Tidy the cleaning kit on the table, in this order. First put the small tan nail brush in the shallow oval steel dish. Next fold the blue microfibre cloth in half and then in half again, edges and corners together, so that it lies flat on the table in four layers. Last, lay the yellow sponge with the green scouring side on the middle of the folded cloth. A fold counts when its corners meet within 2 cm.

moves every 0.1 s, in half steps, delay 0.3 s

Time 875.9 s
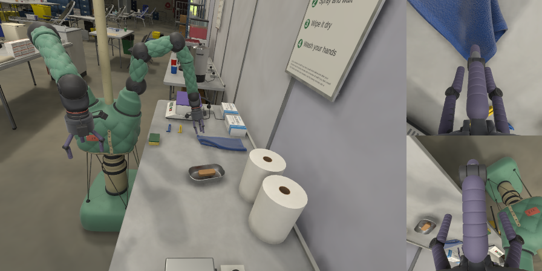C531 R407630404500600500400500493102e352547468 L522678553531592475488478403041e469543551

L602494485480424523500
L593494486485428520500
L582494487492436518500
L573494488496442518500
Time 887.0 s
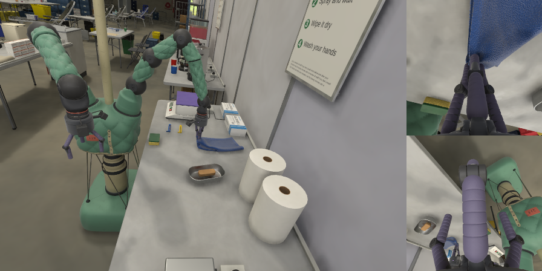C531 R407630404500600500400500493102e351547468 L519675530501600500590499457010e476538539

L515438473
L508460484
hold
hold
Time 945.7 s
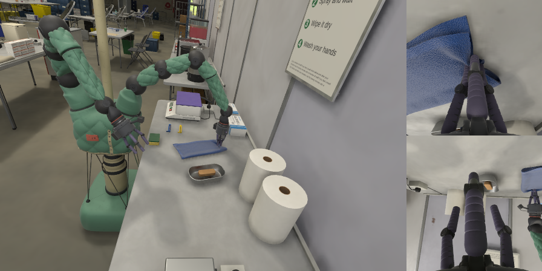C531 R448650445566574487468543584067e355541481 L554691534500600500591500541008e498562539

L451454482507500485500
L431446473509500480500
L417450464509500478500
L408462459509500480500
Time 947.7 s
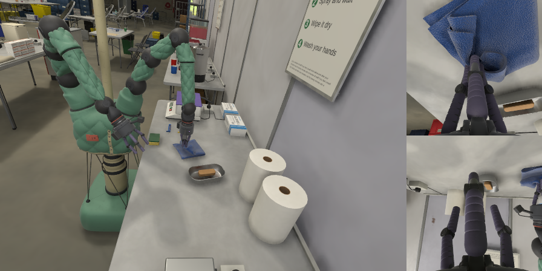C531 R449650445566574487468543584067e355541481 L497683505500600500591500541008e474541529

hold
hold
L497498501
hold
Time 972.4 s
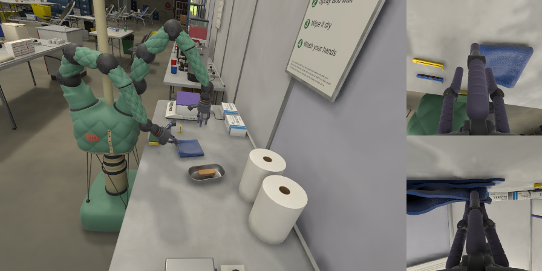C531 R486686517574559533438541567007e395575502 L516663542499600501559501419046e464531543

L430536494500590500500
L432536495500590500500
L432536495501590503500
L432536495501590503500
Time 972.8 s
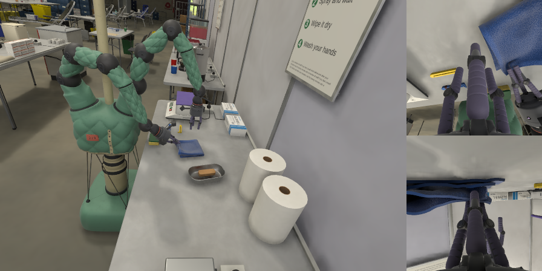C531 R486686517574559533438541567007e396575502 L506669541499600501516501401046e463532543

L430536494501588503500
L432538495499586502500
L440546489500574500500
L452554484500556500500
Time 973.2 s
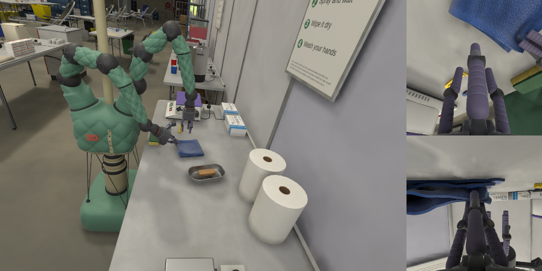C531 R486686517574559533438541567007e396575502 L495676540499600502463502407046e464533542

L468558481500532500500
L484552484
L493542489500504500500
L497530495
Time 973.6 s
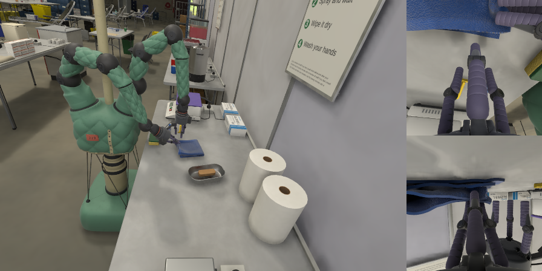C531 R486686517574559533438541567007e396575502 L486685537499600503432502427046e466539541

L499516497
hold
hold
hold
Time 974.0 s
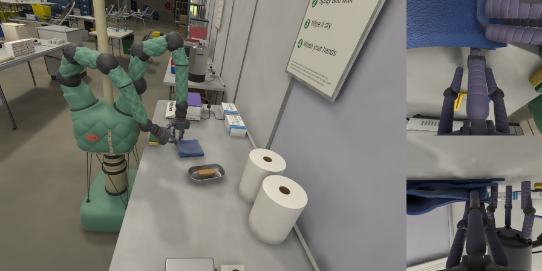C531 R486686517574559533438541567007e396575502 L486691536499600503430502428046e468545540

hold
hold
hold
hold
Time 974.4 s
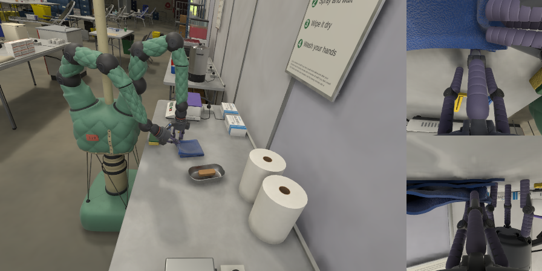C531 R486686517574559533438541567007e396575502 L486692536500600502430501428046e468545540

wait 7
R496496507
R492496512
R490496518
R491498520
R491500520
R492502518
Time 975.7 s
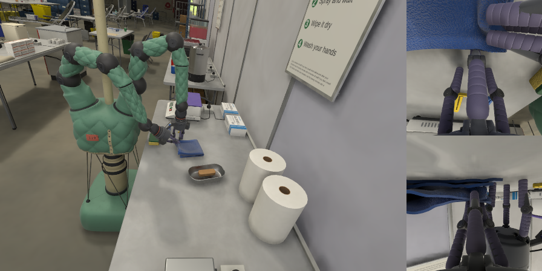C531 R485686518574559533438541567007e395574503 L486692536500600502430501428046e468545540

R494502513
hold
hold
hold
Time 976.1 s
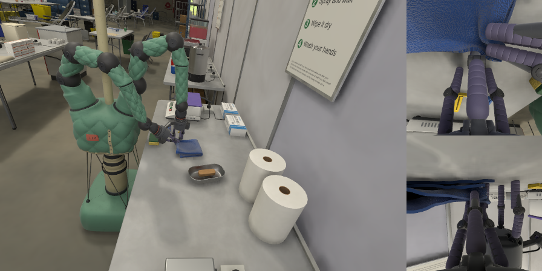C531 R484686521574559533438541567007e395574505 L486692536500600502430501428046e468545540

R498500506
R499500508
L497494510
R498498506 L497488516
L496484526
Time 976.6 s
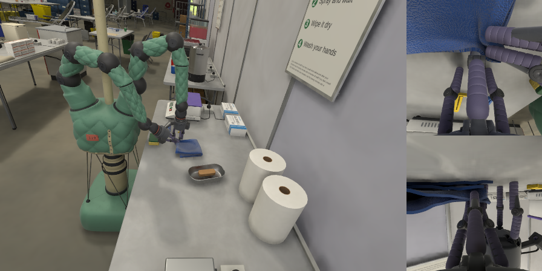C531 R484687522574559533438541567007e396575505 L486692536500600502430501428046e468545540

L493482534
L494478538
L494474536
L496478526
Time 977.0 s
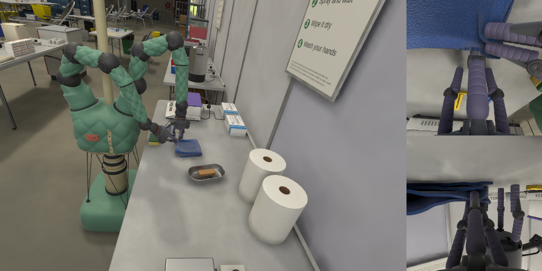C531 R484687522574559533438541567007e396575506 L485690539499600503430502428046e468543541

hold
hold
hold
R501494503500500500519
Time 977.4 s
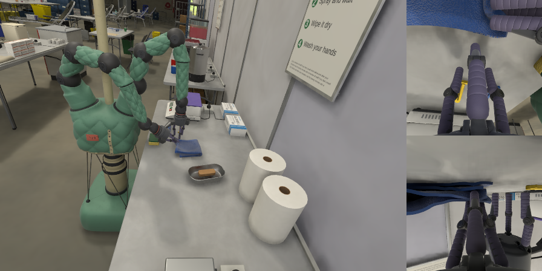C531 R484687522574559533438541567007e396575506 L485687544499600503430502428046e469540543

R504490506
R506488506
R506488508
R504490506
R501492503
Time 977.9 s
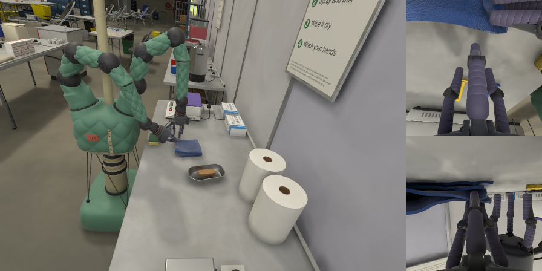C531 R484686523574559533438541567014e396574506 L485687544499600503430502428046e469540543

R492496498
R483500494
R476500490
R471498486
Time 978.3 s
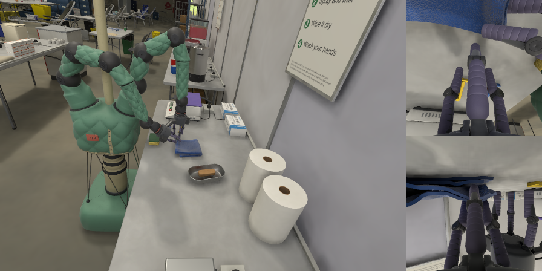C531 R485685523574559533438541567026e396573507 L485687544499600503431502428046e469540543

R467490479499500502500
R465482472498500508500
R469468465495500515500
R480458460491500520500
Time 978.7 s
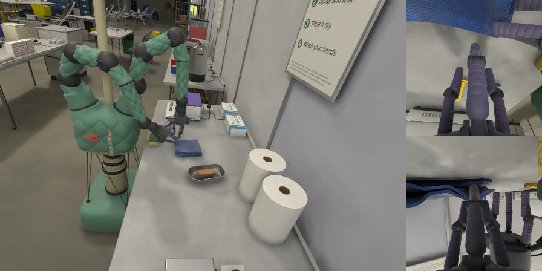C531 R481685521574559533438541567026e393572504 L485687544499600503431502428046e469540543

R489456463489500522500
R495462469490500518500
R497476482494500513500
hold
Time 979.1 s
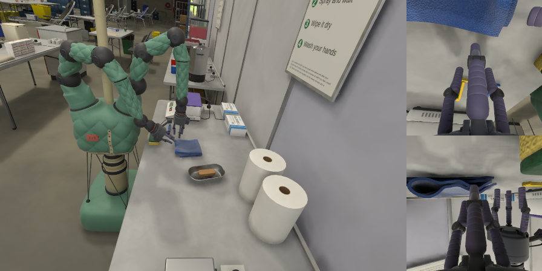C531 R477681515568566531434537566026e390564501 L485687544499600503431502428046e469540543

hold
hold
hold
hold
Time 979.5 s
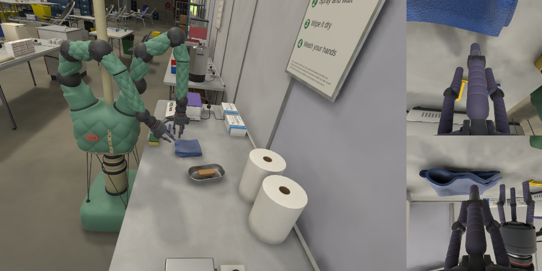C531 R477677512564572528432535565026e390560501 L485687544499600503431502428046e469540543

R502498494493492508528
R505498485486484517500
R510498476482480522500
R511500474480480523500
R508500475480480523500
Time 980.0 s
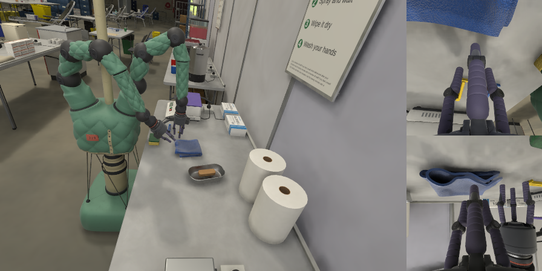C531 R477677511560575528428534561026e391559501 L485687544499600503431502428046e469540543

R507500477480480523500
R506500475480480523500
R507502473479480525500
R508502469477478526500
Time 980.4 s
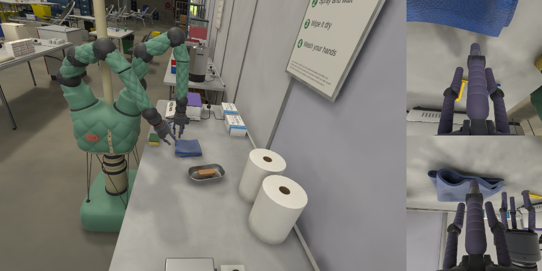C531 R479677507547584526419531549054e396558500 L485687544499600503431502428046e469540543

R510502463473474531500
R514500456469468536500
R516500452466466539500
R514504452466468539500
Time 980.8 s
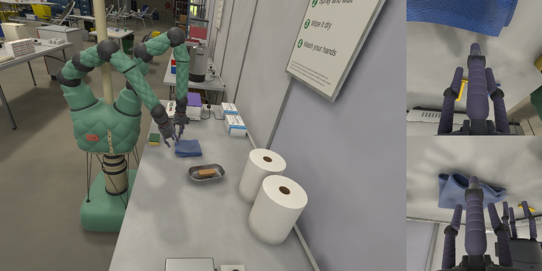C531 R481678502532593521409523535054e401561502 L485687544499600503431502428046e469540543

R508514463471474531500
R506522475481482521500
R501520490
hold
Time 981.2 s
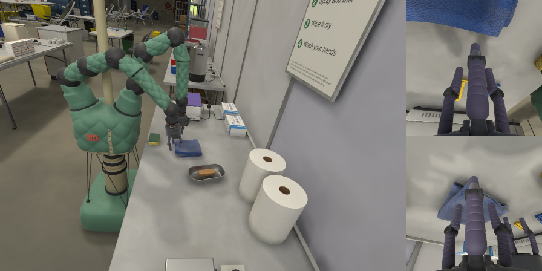C531 R484679494507600506401506514054e408571505 L485687544499600503431502428046e469540543

hold
R497496501
hold
R497498501500500500503
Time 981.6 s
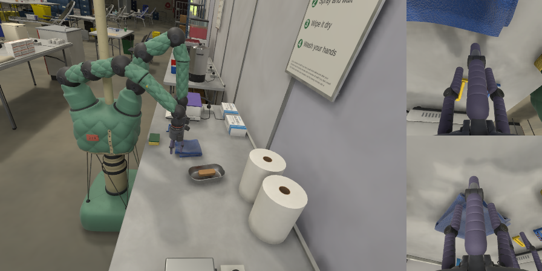C531 R485682492500600500400500508054e410576506 L485687544499600503431502428046e469540543

R498512499500502500500
R498524499500504500500
R498530499
R497526501500504500500
R497520501
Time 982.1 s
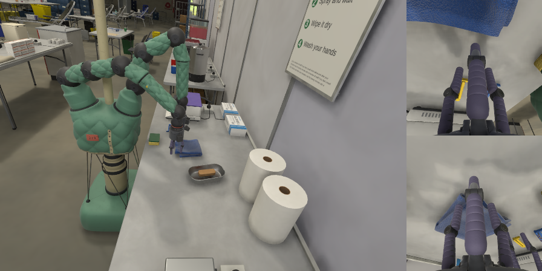C531 R485684491500600500400500509054e411577506 L485687544499600503431502428046e469540543

R497516501
R497516501498500499500
R497514501
hold
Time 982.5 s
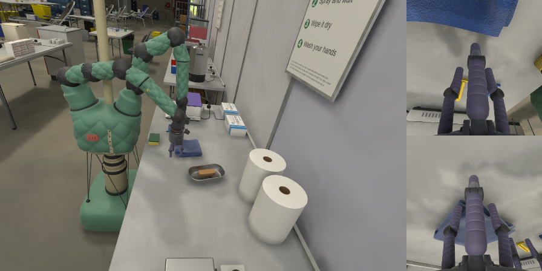C531 R484689491500600501401500511057e412580506 L485687544499600503431502428046e469540543

hold
R497498501
hold
hold
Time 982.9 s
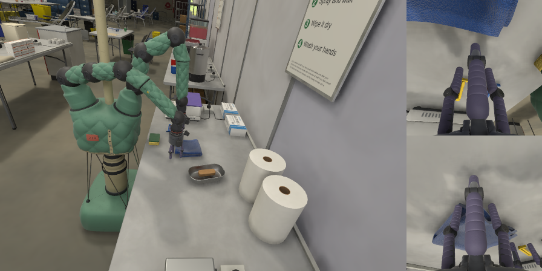C531 R484691491500600500401500510057e412581506 L485687544499600503431502428046e469540543

R505496504500510500477
R511496506500520500500
R517496506500528500500
R515496505500526500500
R510496503500518500500
R503496503
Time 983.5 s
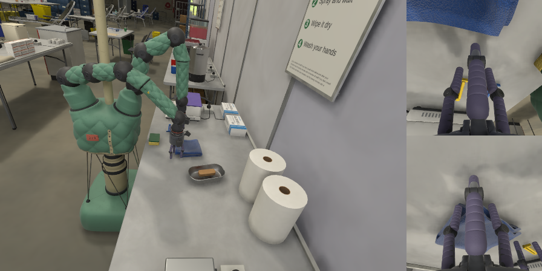C531 R486691492500600500402500519057e413583506 L485687544499600503431502428046e469540543

hold
hold
hold
hold
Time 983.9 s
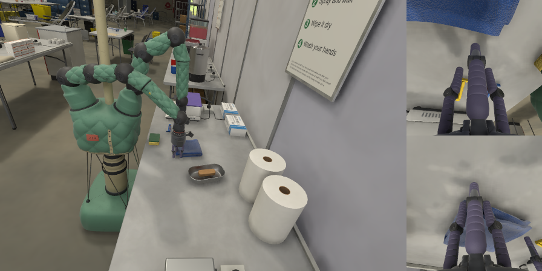C531 R488690492500600500404500527034e414584507 L485687544499600503431502428046e469540543

R499488502500500500490
R499482504500500500490
R501476504500500500490
R501478504
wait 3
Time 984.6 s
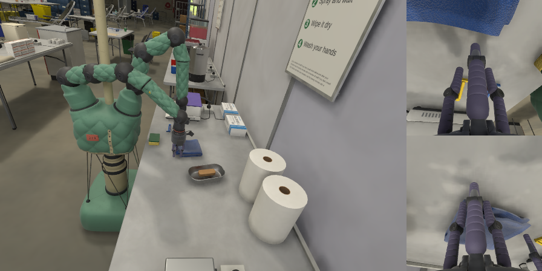C531 R488688492500600500404500527034e413583507 L485687544499600503431502428046e469540543

R497496501
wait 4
R502496507501500498490
R508496509
hold
R504496506
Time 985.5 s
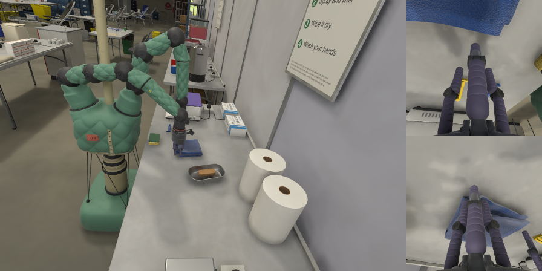C531 R488687492500600500404500527024e413582507 L485687544499600503431502428046e469540543

R504486506
R508474509498500499497
R511466510
R513466511
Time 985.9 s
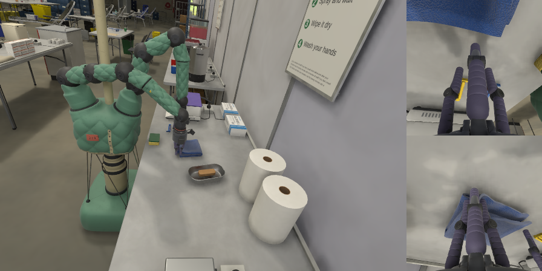C531 R489687493500600500404500527015e414583508 L485687544499600503431502428046e469540543

R515470511
R515476511
R512484508
R504490506
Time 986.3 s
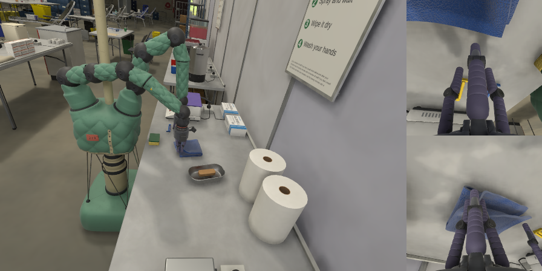C531 R492682495500600500404501527012e414582510 L485687544499600503431502428046e469540543

hold
hold
hold
hold
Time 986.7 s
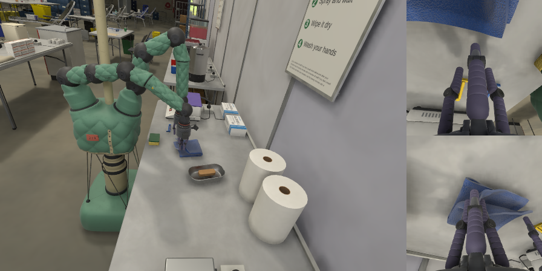C531 R494680496500600500404500527012e414583511 L485687544499600503431502428046e469540543

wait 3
R500504500
R503512497
R504518495
R502518494
R502516494
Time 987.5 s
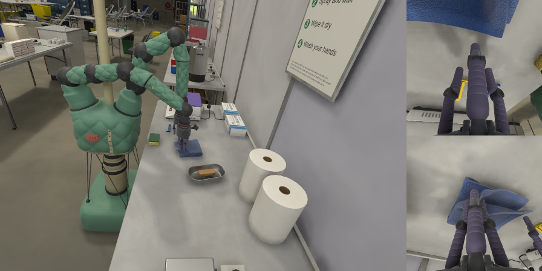C531 R494681496500600500404500527012e415584511 L485687544499600503431502428046e469540543

R499516496
R499514496
R497512495
R497508497
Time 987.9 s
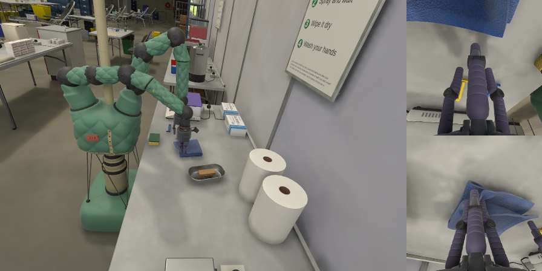C531 R495685495500600500404500527012e416588510 L485687544499600503431502428046e469540543

R496504499
hold
hold
hold
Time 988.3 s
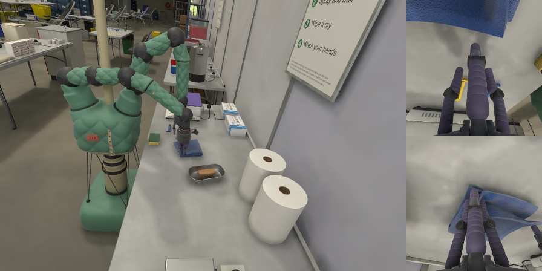C531 R495687494500600500404500527012e416590509 L485687544499600503431502428046e469540543

R497496501504500495500 L515486505498508499536
R497496501506500489500 L533476509498518499500
R497498501510500482500 L551468512496528499500
R499498502514500477500 L565466509496538499500
R497498503516500471500 L577464502496548499500
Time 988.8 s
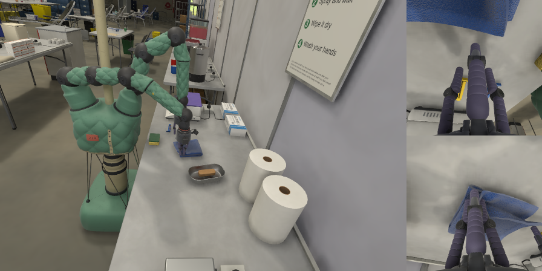C531 R495687494503600501404502527012e415588509 L487685544500600502428501431046e471538543

R497496501517500468500 L592466490496560499500
R495496503519500466500 L600472478498572499500
R497500501516500470500 L603482468498578499500
R498506499514500477500 L603486462500582500500
